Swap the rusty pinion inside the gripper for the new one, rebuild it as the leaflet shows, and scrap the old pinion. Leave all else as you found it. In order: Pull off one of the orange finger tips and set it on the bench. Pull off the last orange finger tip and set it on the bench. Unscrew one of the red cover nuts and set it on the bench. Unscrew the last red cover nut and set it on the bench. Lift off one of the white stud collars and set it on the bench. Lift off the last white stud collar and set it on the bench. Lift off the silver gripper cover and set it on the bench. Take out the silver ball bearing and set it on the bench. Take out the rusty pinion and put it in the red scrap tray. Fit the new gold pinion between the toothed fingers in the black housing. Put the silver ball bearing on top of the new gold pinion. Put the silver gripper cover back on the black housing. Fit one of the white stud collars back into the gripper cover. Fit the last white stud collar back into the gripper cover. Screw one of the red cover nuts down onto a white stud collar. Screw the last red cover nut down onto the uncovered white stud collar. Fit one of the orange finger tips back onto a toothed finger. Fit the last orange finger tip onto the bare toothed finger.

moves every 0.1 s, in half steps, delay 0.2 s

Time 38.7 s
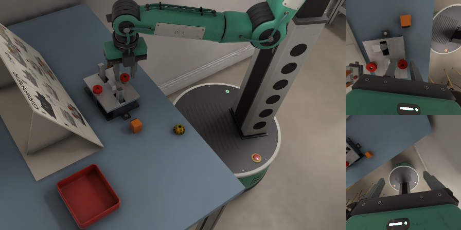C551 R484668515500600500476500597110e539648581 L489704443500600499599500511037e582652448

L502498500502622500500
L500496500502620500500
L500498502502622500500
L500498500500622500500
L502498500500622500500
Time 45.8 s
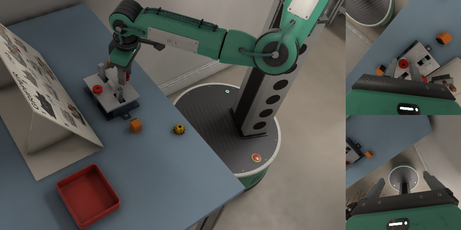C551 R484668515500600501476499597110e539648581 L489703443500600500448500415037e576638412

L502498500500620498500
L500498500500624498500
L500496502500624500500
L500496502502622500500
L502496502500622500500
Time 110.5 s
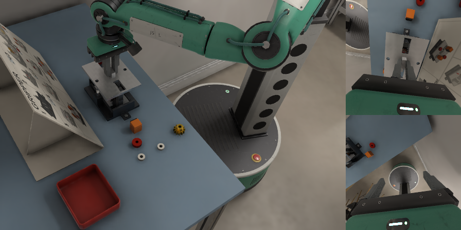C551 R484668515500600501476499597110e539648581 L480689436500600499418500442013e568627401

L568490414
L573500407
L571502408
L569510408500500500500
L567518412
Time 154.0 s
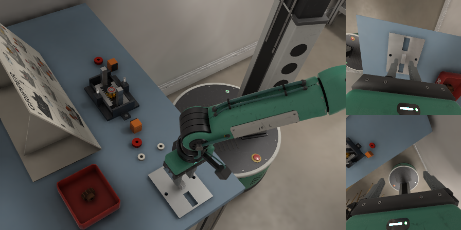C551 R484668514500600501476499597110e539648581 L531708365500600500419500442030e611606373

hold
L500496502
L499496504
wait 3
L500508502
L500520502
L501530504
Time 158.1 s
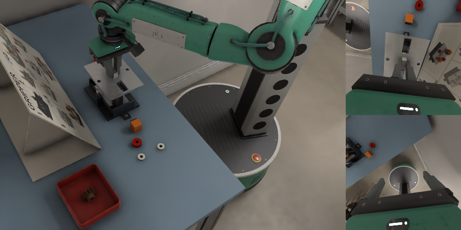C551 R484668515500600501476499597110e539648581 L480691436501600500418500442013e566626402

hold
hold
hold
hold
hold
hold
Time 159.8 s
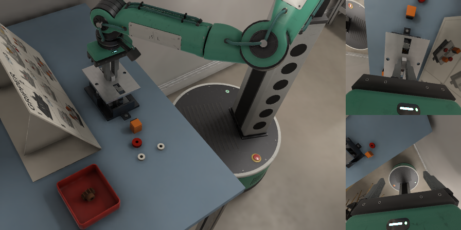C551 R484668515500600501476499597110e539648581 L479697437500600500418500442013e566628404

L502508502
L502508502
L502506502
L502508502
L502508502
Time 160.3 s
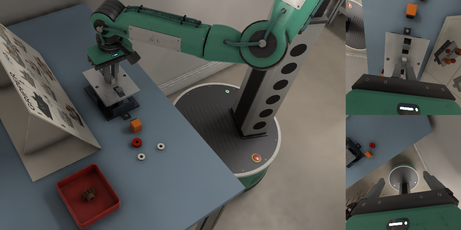C551 R484668515500600501476499597110e539648581 L479700437500600500418500443013e566629405

L502508502
L500506502
L501506504
L501506504
L502508502
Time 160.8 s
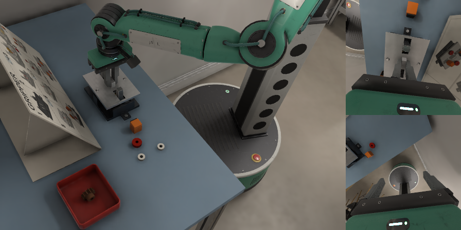C551 R484668515500600501476499597110e539648581 L479703437500600500418500442013e566629406

L502508502
L502506502
L502504502
L502502500
hold
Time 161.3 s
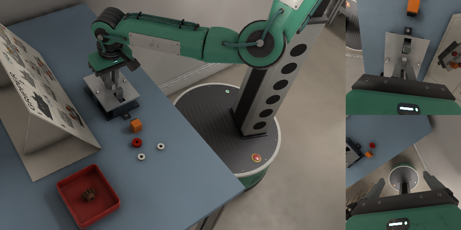C551 R484668515500600501476499597110e539648581 L479706437500600500418500442013e566630407

hold
hold
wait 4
L502498502500500500518
hold
hold
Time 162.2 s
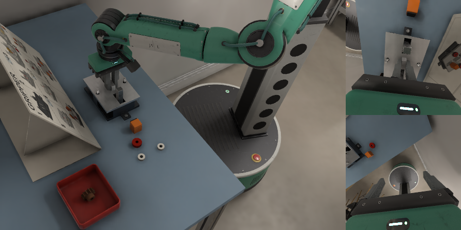C551 R484668515500600501476499597110e539648581 L479706436500600500418500442023e566630407

hold
L502488502e495492495
L502470502
L509450494
L521438483500500500503
L539446461
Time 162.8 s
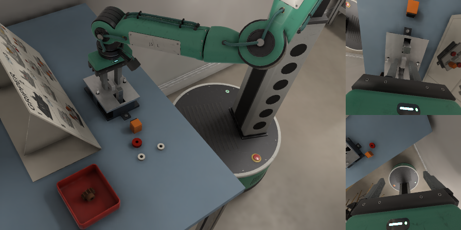C551 R484668515500600501476499597110e539648581 L480702436500600500418500443031e566628404

L559470439
L574494425
L577512420
L574524423
L571536428
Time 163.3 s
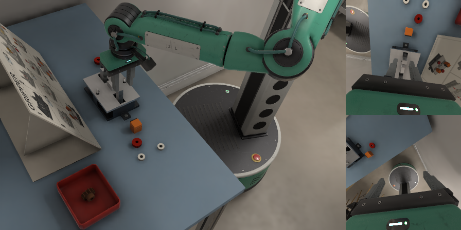C551 R484668515500600501476499597110e539648581 L493694422500600500418500443034e581623390

L569544430
L569548430
L564544436
L559540439
L544534456
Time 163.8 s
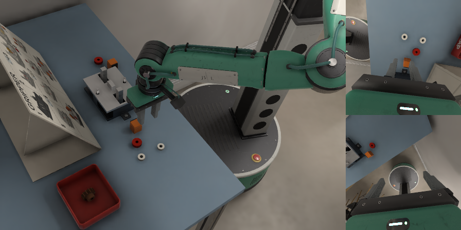C551 R484668515500600501476499597110e539648581 L510705403500600500418500442034e597619383

L526528476
L511518492
hold
hold
hold
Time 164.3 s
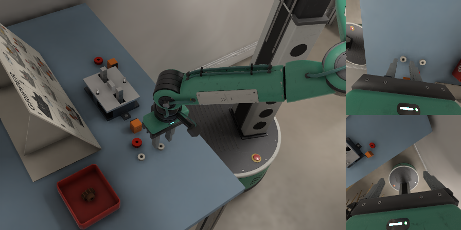C551 R484668515500600501476499597110e539648581 L518713394500600500418500442034e601618382

hold
hold
L501510504
L501524504
L501526504
L501520504
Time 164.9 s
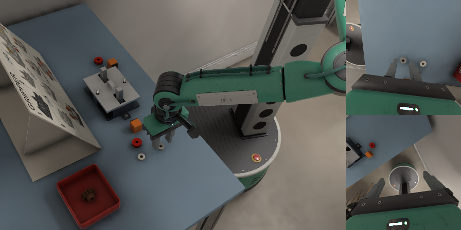C551 R484668515500600501476499597110e539648581 L518716394500600500418500442034e601619383

L501510504
L502502502498498500500
L502498502
hold
hold
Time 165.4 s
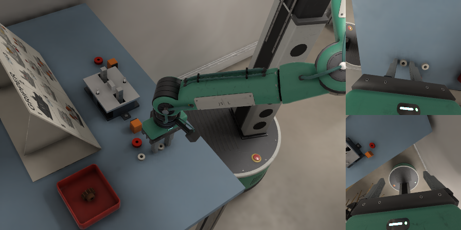C551 R484668515500600501476499597110e539648581 L518719395500600500419500442034e600621384

L500498502500500500467
hold
hold
hold
hold
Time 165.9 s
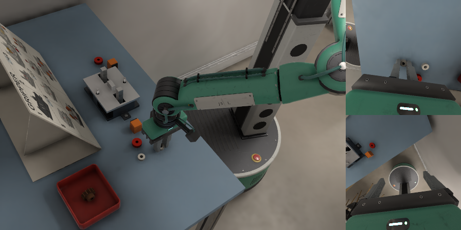C551 R484668515500600501476499597110e539648581 L518719395500600500419500442018e600621384

hold
L501476504
L496454511
L479438537
L463436565
L450438584
L447444591
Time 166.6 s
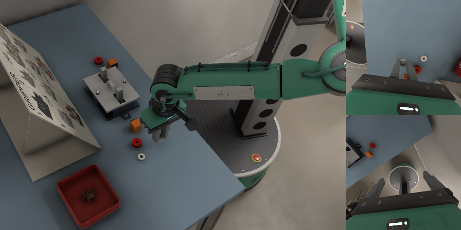C551 R484668514500600501476499597110e539648581 L514708401500600500419500442018e598619383

L444446593
L444450595
L445460597
L443474598
L445488591
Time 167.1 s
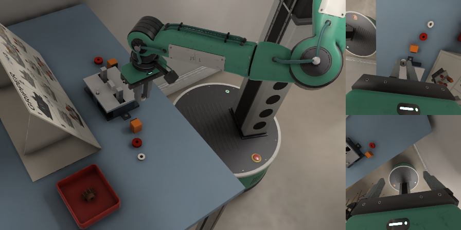C551 R484668515500600501476499597110e539648581 L499695425500600500419500442018e584625391

L453498579
L469506558
L482512532500500502500
L495510513
L501504504
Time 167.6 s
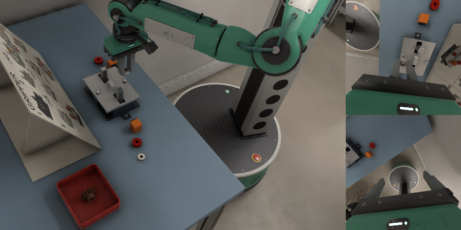C551 R483668515500600501476499597110e539648581 L489695443500600500419500442018e572630402

hold
hold
hold
hold
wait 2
L502502502
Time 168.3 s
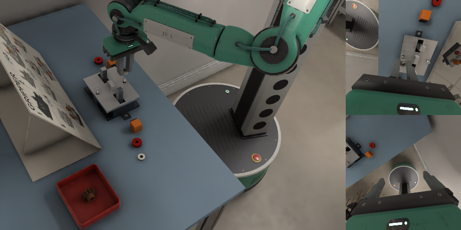C551 R484668515500600501476499597110e539648581 L489696443500600500419500442018e572630402

L502506502
L502510502
L502510502
L502508502
L502508502
L502510502
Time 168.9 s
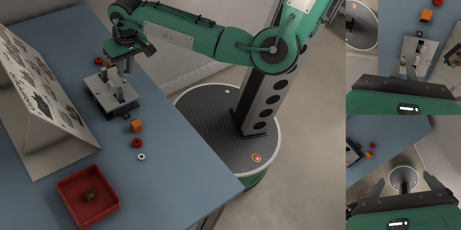C551 R484668515500600501476499597110e539648581 L489699443500600500419500442018e572631403

L502510502
L502508502
L500508502
L500510502
L500510502
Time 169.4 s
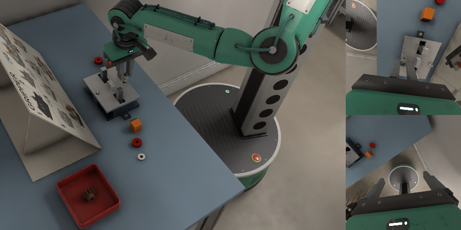C551 R484668515500600501476499597110e539648581 L489702443500600500419500442018e573631404

L502508502
L502508502
L502508502
L502510502
L502510502
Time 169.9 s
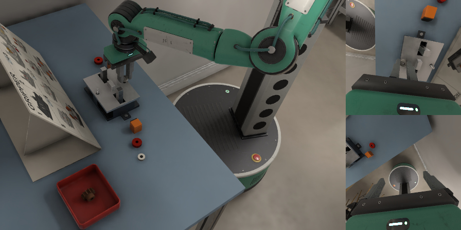C551 R484668515500600501476499597110e539648581 L489704443500600500419500442018e573632405

L502508502
L500504502
hold
hold
hold
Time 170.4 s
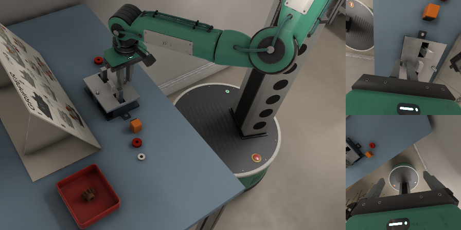C551 R484668515500600501476499597110e539648581 L489707443500600500419500442018e572632406

L502498502500500500515
hold
hold
hold
L502488502
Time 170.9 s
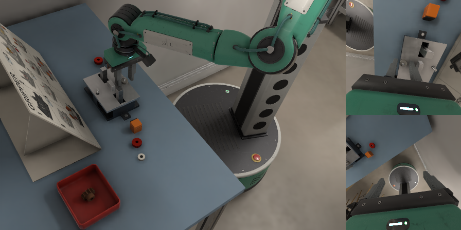C551 R484668515500600501476499597110e539648581 L489707443500600500419500442033e572632406

L502468502
L504448491
L510432471e504472460
L516442441
L525468413
L532496397
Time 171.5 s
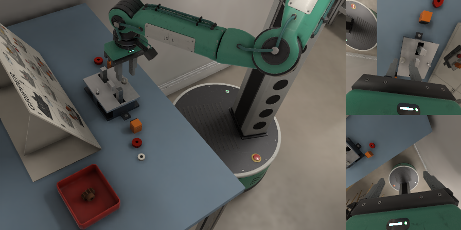C551 R484668515500600500476499597110e539648581 L490696439500600500419499442033e575627398

L535512393
L533524393
L530534400
L529542404
L531546404
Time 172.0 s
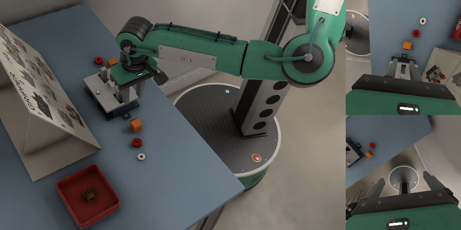C551 R484668514500600501476499597110e539648581 L497698412500600500419500442033e586621387

L530546408
L526540419
L520534439
L513528465
L505518487
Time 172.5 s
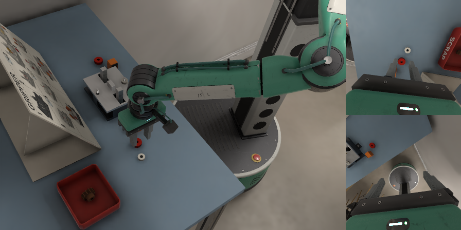C551 R484668514500600501476499597110e539648581 L504709388500600500419500442033e590619384

L502506500
hold
hold
hold
hold
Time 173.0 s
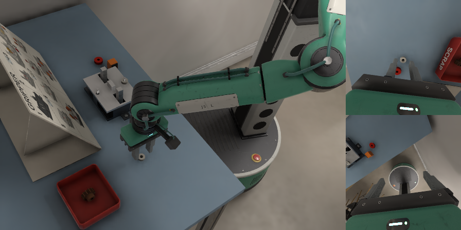C551 R484668515500600501476499597110e539648581 L505713385500600500419500442033e590620385

L501510504
L501524504500502500500
L501528504
L500520502
L501510504
L503502504
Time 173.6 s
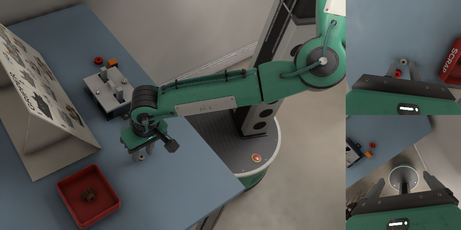C551 R484668515500600501476499597110e539648581 L504718385500600500418500442033e588622387

hold
L502496502500500500467
hold
hold
hold
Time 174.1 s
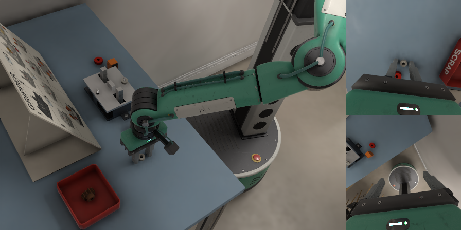C551 R484668515500600501476499597110e539648581 L505719385500600500418500442019e588622387

hold
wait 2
L499476504
L494454511
L474440534
L457438560
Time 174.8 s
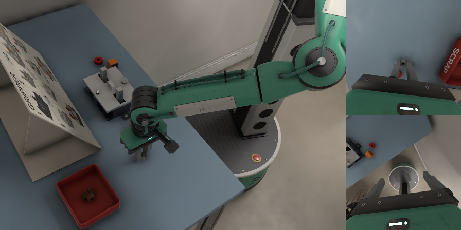C551 R484668514500600501476499597110e539648581 L504715386500600500418500442018e589621386

L441440578
L438446583
L436448587
L437448589
L435458589
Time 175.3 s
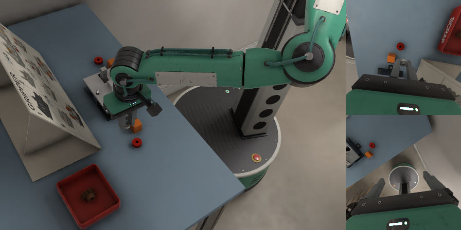C551 R484668515500600501476499597110e539648581 L490700405500600500418500442018e579622390

L433470590
L436484585
L446496575
L464506552
L481512528
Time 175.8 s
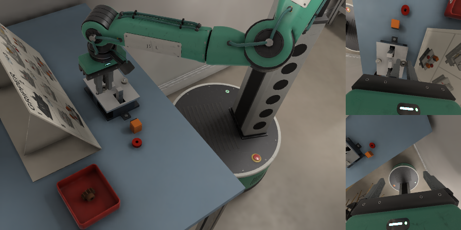C551 R484668515500600501476499597110e539648581 L473694426500600500418500442018e562624402

L494510511
hold
hold
hold
hold
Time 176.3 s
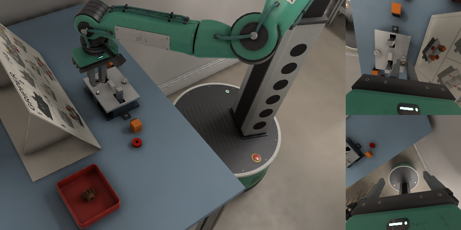C551 R484668515500600501476499597110e539648581 L471696430500600500418500442018e559625405

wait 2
L502500502
L502504502
L502508502
L502508500
L502508500
L502510502
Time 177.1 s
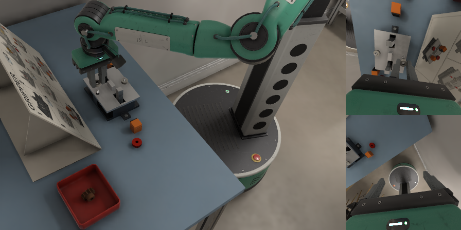C551 R484668515500600501476499597110e539648581 L471698430500600500418500442018e559625406

L502510502
L502508502
L502508502
L502510502
L500510502
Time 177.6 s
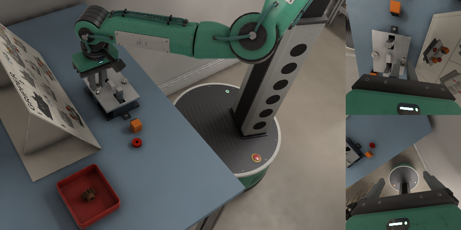C551 R484668515500600501476499597110e539648581 L471700430500600500418500442018e559626407

L500508502
L502508502
L502508502
L502510502
L502508502
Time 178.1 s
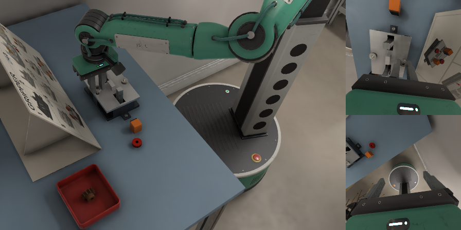C551 R484668515500600501476499597110e539648581 L471704430500600500418500442018e559627408

L502508500
L502508500
L502506502
L502502502
hold
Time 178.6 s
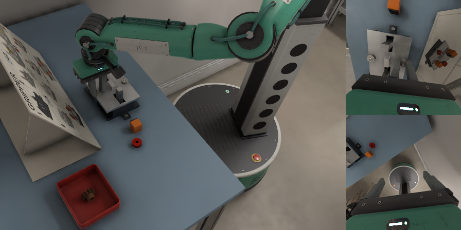C551 R484668515500600501476499597110e539648581 L471706430500600500418500442018e559627409

hold
L500498502500498500515
hold
hold
hold
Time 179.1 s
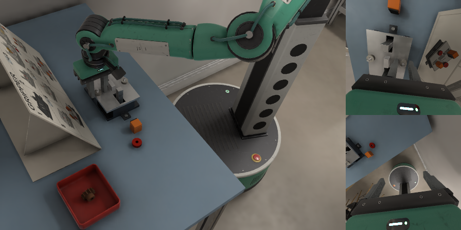C551 R484668515500600501476499597110e539648581 L471707430500600500419500442033e559627409

L502486502
L502468502
L500448512498500500507
L498434531e489484488
L494442558
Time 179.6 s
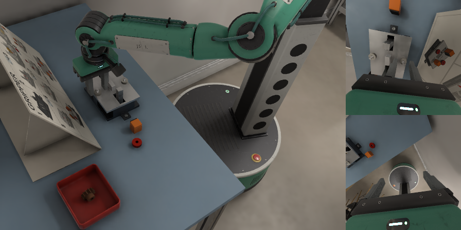C551 R484668515500600501476499597110e539648581 L470701430500600500419500442037e559626407

L491468586
L490496606
L488510611
L488526609
L490544598
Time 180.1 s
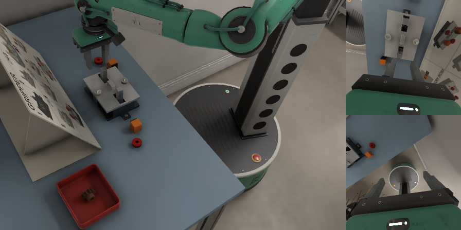C551 R484668515500600501476499597110e539648581 L468695452500600500419500442040e553627415

L493556585
L495558566
L497550546
L499538523
L502524508
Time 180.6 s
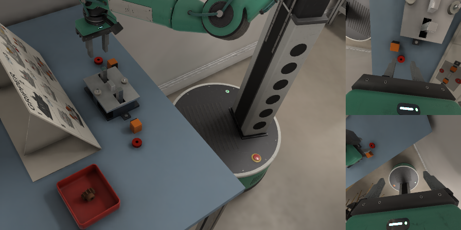C551 R484668515500600501476499597110e539648581 L466708472500600499419500442040e548631432

L502510502
hold
hold
hold
hold
L502512500
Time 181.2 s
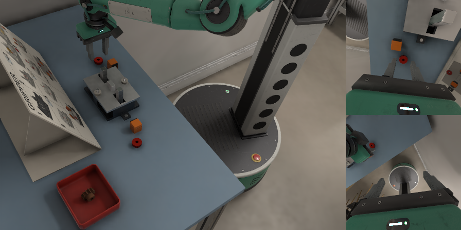C551 R484668515500600501476499597110e539648581 L466712473500600500419500442040e547632434

L502526500
L502530500
L502524502500502500500
L502514502
hold
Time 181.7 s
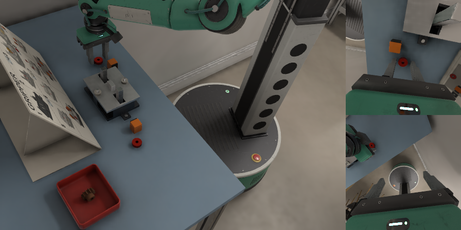C551 R484668515500600501476499597110e539648581 L466717473500600500418500442040e547632437

hold
L504496499500500500460
hold
L502498500
hold
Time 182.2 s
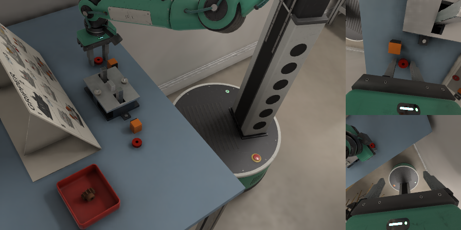C551 R484668515500600500476499597110e539648581 L466718473500600500418500442027e547632437

hold
hold
L502476500
L505452497500496502500
L513432485500476502500
L525428474502452500500
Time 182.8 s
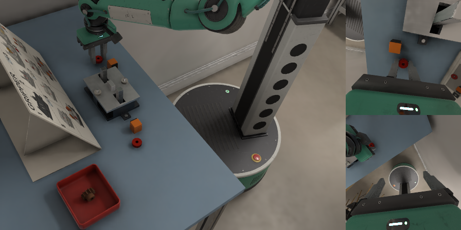C551 R483668515500600500476499597110e539648581 L466713472500600500419500442026e548632435

L535430460502426500500
L543440450500408500500
L549450443500398498500e554518464
L549460441500398498500
L547470441500398500500
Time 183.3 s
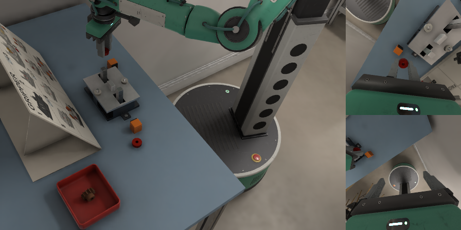C551 R484668515500600500476499597110e539648581 L475697462500600500472500404026e560636423

L548480445500396500500
L548488445498396500500
L546494447498402498500
L537502460500426498500
L523510475500454500500
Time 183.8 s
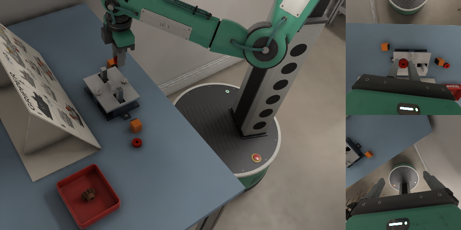C551 R484668515500600500476499597110e539648581 L486692446500600500560500420026e576643422

L510508490498478500500
hold
L500498502
hold
hold
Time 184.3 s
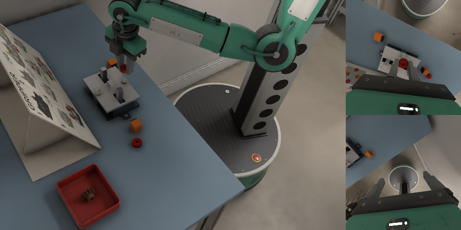C551 R484668515500600501476499597110e539648581 L489694443500600500575500434026e580645423

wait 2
L500500502
L500504502
L502506502
L502508502
L502510502
L502510502
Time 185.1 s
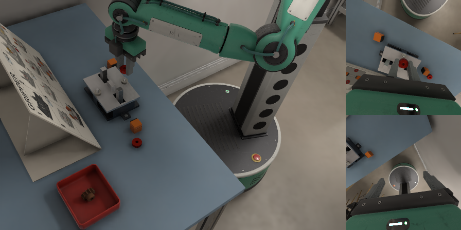C551 R484668515500600501476499597110e539648581 L489695443500600500575500434026e580645423

L502508502
L502508502
L502508502
L502510502
L502510502
